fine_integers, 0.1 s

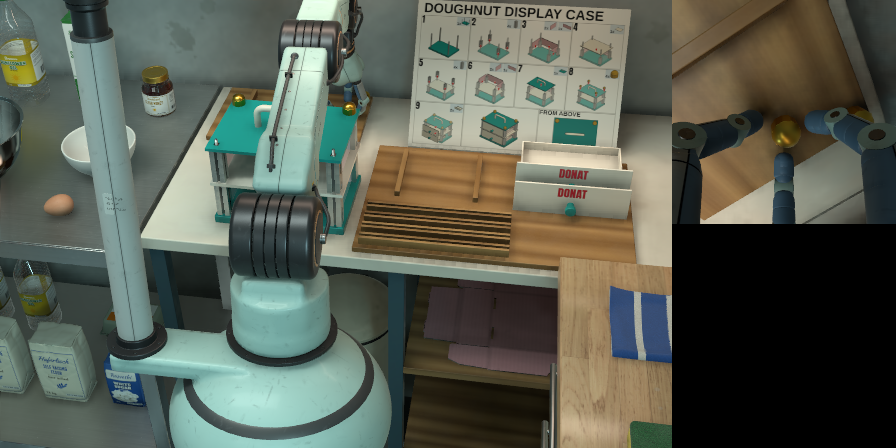R 723 32 33, 19 0 -98, 47 -87 10, 40, tips 0 -28 146, 24 14 146, -24 14 147. Base. Camera -1022 -283 1088, 77 15 -61, 17 -99 -3
72280,3174,3269,29796,7691,2871,3964,0,-2795,14638,2387,1416,14621,-2406,1382,14665,0,0,0

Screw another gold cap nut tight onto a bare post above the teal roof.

72275,3147,3295,29784,7684,2904,3992,0,-2817,14644,2407,1440,14630,-2396,1378,14608,11,4,-1
